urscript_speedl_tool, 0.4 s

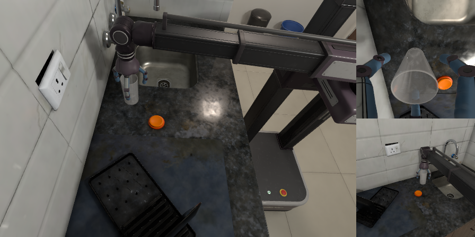R -134 640 597, 0 100 0, 86 0 -50, 110, tips 0 -65 147, 54 31 147, -54 31 147. Camera 735, 8 82 57, 99 -10 0

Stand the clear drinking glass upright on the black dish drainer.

speedl(in_tool([0.000, 0.000, 0.000, 0.00, 0.00, 0.00]), a=5)
rq_move(106)
set_thumb([0.000, 0.024, 0.000])
set_index([-0.026, -0.018, 0.000])
set_middle([0.026, -0.017, 0.000])
